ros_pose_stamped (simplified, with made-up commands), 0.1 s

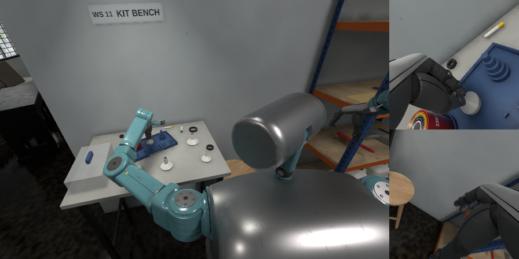R 415 -386 223, 0 0 -100, 100 0 0, 96, tips 15 -12 123, 21 106 124, 4 106 125. L 722 453 56, 5 4 -100, -94 -34 -6, 0, tips 16 -41 124, 24 -52 125, 6 -52 125. Base. Camera -119 222 616, 84 -3 -53, -7 -100 -4
right_pose: {position: {x: 0.4145, y: -0.3857, z: 0.2231}, orientation: {x: -0.707, y: -0.707, z: 0.000, w: 0.000}}
right_gripper: {position: 0.0960}
right_thumb: {thumb_x: 0.0151, thumb_y: -0.0119, thumb_z: 0.1231}
right_index: {index_x: 0.0212, index_y: 0.1056, index_z: 0.1242}
right_middle: {middle_x: 0.0040, middle_y: 0.1062, middle_z: 0.1253}
left_pose: {position: {x: 0.7221, y: 0.4527, z: 0.0560}, orientation: {x: -0.818, y: 0.574, z: -0.011, w: 0.032}}
left_gripper: {position: 0.0000}
left_thumb: {thumb_x: 0.0159, thumb_y: -0.0413, thumb_z: 0.1241}
left_index: {index_x: 0.0241, index_y: -0.0522, index_z: 0.1250}
left_middle: {middle_x: 0.0058, middle_y: -0.0525, middle_z: 0.1252}
base: {forward: 0.0000, left: 0.0000, turn_left: 0.000}

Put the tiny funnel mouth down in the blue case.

left_pose: {position: {x: 0.7222, y: 0.4529, z: 0.0558}, orientation: {x: -0.818, y: 0.574, z: -0.010, w: 0.032}}
left_gripper: {position: 0.0038}
left_thumb: {thumb_x: 0.0149, thumb_y: -0.0353, thumb_z: 0.1241}
left_index: {index_x: 0.0241, index_y: -0.0592, index_z: 0.1260}
left_middle: {middle_x: 0.0068, middle_y: -0.0595, middle_z: 0.1251}
base: {forward: 0.0001, left: 0.0001, turn_left: 0.000}
